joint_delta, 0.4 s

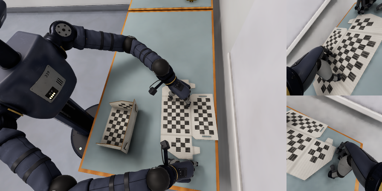R joints 73 20 -71 53 -101 57 -161, 706 -83 0, -21 29 -93, 95 27 -13, 28, tips 16 17 107, 16 76 108, 6 44 74, -10 40 66, -22 39 60. L joints 51 33 -43 92 40 -78 27, 633 178 16, 0 0 -100, -98 21 0, 47, tips 15 -4 123, 14 -89 123, 6 -44 75, -10 -40 66, -21 -39 59. Torso joints 630. Camera 685 -177 764, -28 39 -88, 93 34 -14

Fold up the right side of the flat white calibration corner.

R501487495497494498513501t500501500i500500501m500500500r500500501l500500500 L491500496492499511496501t498500500i502500501m500500500r500500500l500500500 T499
